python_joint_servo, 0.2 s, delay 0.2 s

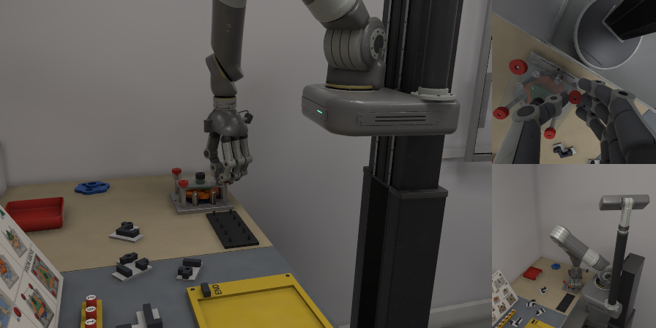R joints -34 47 -55 144 73 44 131, 355 -99 97, 0 0 -100, -58 81 0, 20, tips 0 -21 176, 30 16 178, 0 22 180, -30 15 178. Torso joints 872. Base. Camera 500 1081 467, -16 -95 -28, -99 16 2
arm.servo_j([-0.601, 0.826, -0.962, 2.507, 1.267, 0.761, 2.286])
arm.gripper.move(0.020)
arm.move_thumb(0.000, -0.021, 0.176)
arm.move_index(0.030, 0.016, 0.178)
arm.move_middle(0.000, 0.022, 0.180)
arm.move_ring(-0.030, 0.015, 0.178)
torso.move(0.872)
base.move(0.000, 0.000, 0.000)

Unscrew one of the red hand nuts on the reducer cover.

arm.servo_j([-0.540, 0.771, -0.894, 2.505, 1.253, 0.676, 1.811])
arm.gripper.move(0.005)
arm.move_thumb(0.000, -0.013, 0.172)
arm.move_index(0.030, 0.015, 0.176)
arm.move_middle(0.000, 0.016, 0.176)
arm.move_ring(-0.030, 0.015, 0.176)
